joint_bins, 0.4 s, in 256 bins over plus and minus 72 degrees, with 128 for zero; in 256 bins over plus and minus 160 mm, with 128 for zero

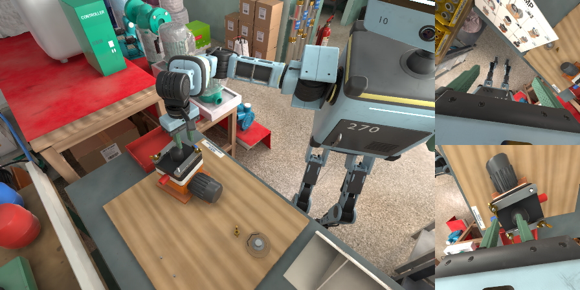R joints 91 98 -53 97 95 -106 -59, 331 -613 237, 1 0 -100, 86 -51 1, 36. L joints 150 0 -81 59 121 -115 69, 432 -20 479, 0 0 -100, 0 -100 0, 110. Torso joints 446. Base. Camera 782 -348 772, -64 -22 -74, -28 96 -3

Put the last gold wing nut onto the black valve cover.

125 110 130 137 123 129 169 83 128 128 128 128 128 128 128 255 128 128 128 128
